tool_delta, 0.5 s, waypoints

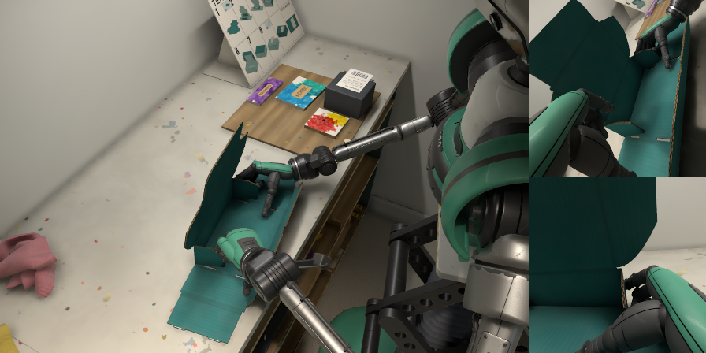R -26 888 832, -57 57 -59, -82 -37 44, 69, tips 38 -13 121, 15 100 125, 6 43 74, -10 40 66, -21 39 59. L -32 801 577, -25 95 20, 29 27 -92, 71, tips 16 12 123, 15 -105 124, 6 -44 74, -9 -40 66, -21 -39 60. Base. Camera 906, 2 70 72, 100 -2 0

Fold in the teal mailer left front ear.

R492495508499497496485t476504501i501492502m501500500r500500500l500500500 L510503494506500487499t500500500i500500500m500500500r500500500l500499500 B500500500
